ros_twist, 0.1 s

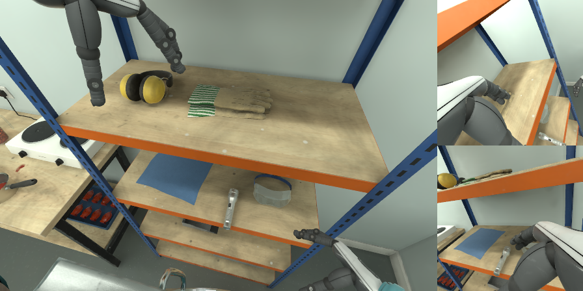R 245 -134 1245, -5 80 -60, 100 5 -2, 96, tips 15 -12 123, 21 106 124, 4 106 125. L 308 182 1608, -5 -17 -98, -79 61 -7, 96, tips 15 12 123, 21 -106 124, 4 -106 125. Camera 88 19 1744, 67 16 -73, 24 -97 0

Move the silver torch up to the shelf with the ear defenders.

right_twist: {linear: {x: 0.000, y: 0.000, z: 0.000}, angular: {x: 0.00, y: 0.00, z: 0.00}}
right_gripper: {position: 0.096}
right_thumb: {thumb_x: 0.000, thumb_y: 0.000, thumb_z: 0.000}
right_index: {index_x: 0.000, index_y: 0.000, index_z: 0.000}
right_middle: {middle_x: 0.000, middle_y: 0.000, middle_z: 0.000}
left_twist: {linear: {x: -0.038, y: -0.066, z: -0.011}, angular: {x: 0.27, y: -0.13, z: -0.18}}
left_gripper: {position: 0.096}
left_thumb: {thumb_x: 0.000, thumb_y: 0.000, thumb_z: 0.000}
left_index: {index_x: 0.000, index_y: 0.000, index_z: 0.000}
left_middle: {middle_x: 0.000, middle_y: 0.000, middle_z: 0.000}
